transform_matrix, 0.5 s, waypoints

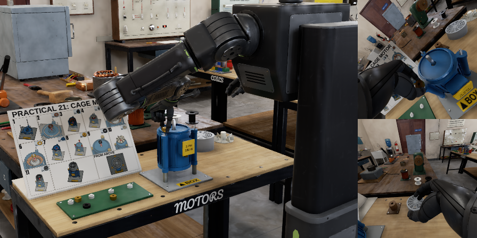R 526 -223 1022, 23 67 -71, 95 -32 0, 35, tips 13 15 104, 20 63 105, 5 63 105, -8 34 55, -18 33 50. L 454 131 962, 0 0 -100, -100 7 0, 7, tips 13 -25 104, 13 -53 105, 5 -38 53, -8 -35 47, -18 -35 43. Base. Camera -796 942 1412, 79 -55 -27, -57 -82 -1
right matrix: 0.227 0.946 0.232 0.526 0.670 -0.325 0.668 -0.223 0.707 0.004 -0.707 1.022; gripper: 0.035; thumb: 0.013 0.015 0.104; index: 0.020 0.063 0.105; middle: 0.005 0.063 0.105; ring: -0.008 0.034 0.055; little: -0.018 0.033 0.050
left matrix: -0.065 -0.998 0.001 0.454 -0.998 0.065 0.004 0.131 -0.004 -0.001 -1.000 0.962; gripper: 0.007; thumb: 0.013 -0.025 0.104; index: 0.013 -0.053 0.105; middle: 0.005 -0.038 0.053; ring: -0.008 -0.035 0.047; little: -0.018 -0.035 0.043
base: 0.000 0.000 0.000

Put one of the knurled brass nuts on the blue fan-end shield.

right matrix: 0.227 0.946 0.232 0.526 0.670 -0.325 0.668 -0.223 0.707 0.003 -0.707 1.022; thumb: 0.012 0.016 0.104; middle: 0.005 0.062 0.105; ring: -0.008 0.034 0.056; little: -0.017 0.033 0.050
left matrix: -0.064 -0.998 0.000 0.454 -0.998 0.064 0.004 0.131 -0.004 0.000 -1.000 0.951; gripper: 0.000; thumb: 0.014 -0.040 0.099; index: 0.015 -0.039 0.100; ring: -0.008 -0.034 0.048
